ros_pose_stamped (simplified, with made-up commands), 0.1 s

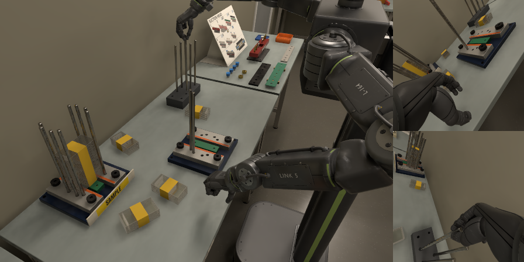R 625 -135 319, -1 0 -100, 83 56 0, 1, tips 12 32 105, 20 44 106, 5 46 105, -8 35 48, -18 35 44. L 248 399 73, 0 0 -100, -96 27 0, 43, tips 13 -11 104, 20 -67 105, 5 -67 105, -8 -34 55, -18 -33 50. Base. Camera 103 882 691, 33 -72 -61, -91 -42 1
right_pose: {position: {x: 0.6247, y: -0.1347, z: 0.3185}, orientation: {x: -0.469, y: -0.883, z: 0.000, w: 0.003}}
right_gripper: {position: 0.0007}
right_thumb: {thumb_x: 0.0122, thumb_y: 0.0319, thumb_z: 0.1045}
right_index: {index_x: 0.0199, index_y: 0.0443, index_z: 0.1060}
right_middle: {middle_x: 0.0050, middle_y: 0.0460, middle_z: 0.1052}
right_ring: {ring_x: -0.0085, ring_y: 0.0355, ring_z: 0.0483}
right_little: {little_x: -0.0179, little_y: 0.0345, little_z: 0.0441}
left_pose: {position: {x: 0.2478, y: 0.3993, z: 0.0733}, orientation: {x: -0.603, y: 0.798, z: -0.002, w: 0.001}}
left_gripper: {position: 0.0425}
left_thumb: {thumb_x: 0.0129, thumb_y: -0.0115, thumb_z: 0.1040}
left_index: {index_x: 0.0203, index_y: -0.0667, index_z: 0.1054}
left_middle: {middle_x: 0.0054, middle_y: -0.0666, middle_z: 0.1055}
left_ring: {ring_x: -0.0082, ring_y: -0.0339, ring_z: 0.0552}
left_little: {little_x: -0.0182, little_y: -0.0330, little_z: 0.0497}
base: {forward: 0.0000, left: 0.0000, turn_left: 0.000}

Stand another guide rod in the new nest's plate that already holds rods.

right_pose: {position: {x: 0.6173, y: -0.1246, z: 0.3258}, orientation: {x: -0.465, y: -0.885, z: 0.000, w: 0.004}}
right_gripper: {position: 0.0000}
right_thumb: {thumb_x: 0.0133, thumb_y: 0.0401, thumb_z: 0.1020}
right_index: {index_x: 0.0187, index_y: 0.0398, index_z: 0.1041}
right_middle: {middle_x: 0.0047, middle_y: 0.0418, middle_z: 0.1034}
right_ring: {ring_x: -0.0086, ring_y: 0.0347, ring_z: 0.0489}
right_little: {little_x: -0.0176, little_y: 0.0346, little_z: 0.0443}
left_pose: {position: {x: 0.2476, y: 0.3995, z: 0.0731}, orientation: {x: -0.603, y: 0.798, z: -0.002, w: 0.001}}
left_gripper: {position: 0.0424}
left_thumb: {thumb_x: 0.0128, thumb_y: -0.0115, thumb_z: 0.1040}
left_little: {little_x: -0.0181, little_y: -0.0330, little_z: 0.0495}
base: {forward: 0.0001, left: 0.0001, turn_left: 0.000}
